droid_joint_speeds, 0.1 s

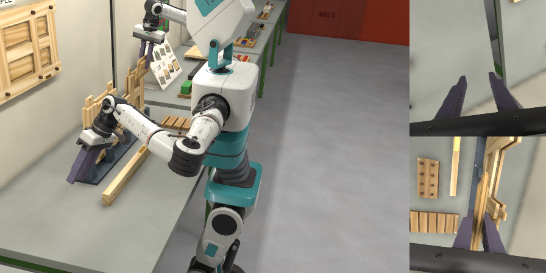R joints 126 46 -92 97 110 -105 143, 454 -234 361, 17 -1 -99, 99 -1 17, 17. L joints 67 96 -53 126 74 -87 20, 402 485 214, 39 28 -88, 10 93 34, 47. Torso joints 396. Base. Camera -203 1496 939, 18 -88 -45, -97 -23 6

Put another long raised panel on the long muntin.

[0.07, -0.71, -0.01, -0.64, -0.05, 0.09, 0.07, 1.00, 0.03, -0.02, 0.04, -0.01, 0.03, -0.06, -0.02, 0.63, -0.017, 0.000, 0.000, 0.00]
